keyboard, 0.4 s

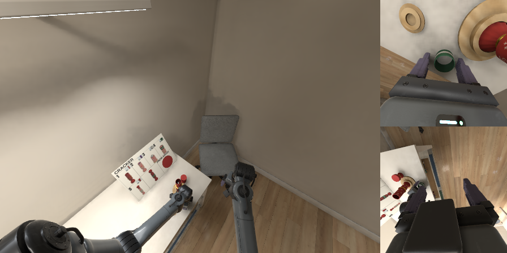R 220 707 231, 0 100 0, 78 0 -62, 94. L -28 1006 244, 0 100 0, 23 0 97, 65. Base. Camera 1027, 0 71 70, 100 0 0

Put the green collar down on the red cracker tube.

L> x2
